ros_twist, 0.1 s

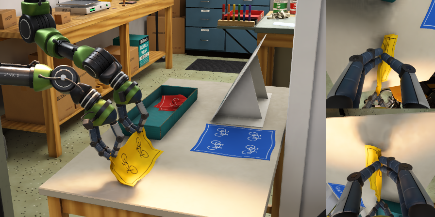R 481 -93 85, 22 2 -98, -97 -10 -22, 0, tips 0 -8 146, 12 5 147, -12 4 147. L 479 91 85, 22 0 -98, 98 1 22, 0, tips 0 9 145, 12 -3 146, -12 -2 147. Base. Camera 1006 -1127 621, -32 89 -34, 94 33 -1

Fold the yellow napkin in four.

right_twist: {linear: {x: -0.099, y: 0.005, z: -0.064}, angular: {x: 0.04, y: -0.32, z: -0.01}}
right_gripper: {position: 0.000}
right_thumb: {thumb_x: 0.000, thumb_y: 0.000, thumb_z: 0.000}
right_index: {index_x: 0.000, index_y: 0.000, index_z: 0.000}
right_middle: {middle_x: 0.000, middle_y: 0.000, middle_z: 0.000}
left_twist: {linear: {x: -0.093, y: 0.001, z: -0.064}, angular: {x: 0.00, y: -0.32, z: 0.01}}
left_gripper: {position: 0.000}
left_thumb: {thumb_x: 0.000, thumb_y: 0.000, thumb_z: 0.000}
left_index: {index_x: 0.000, index_y: 0.000, index_z: 0.000}
left_middle: {middle_x: 0.000, middle_y: 0.000, middle_z: 0.000}
cmd_vel: {linear: {x: 0.000, y: 0.000}, angular: {z: 0.00}}
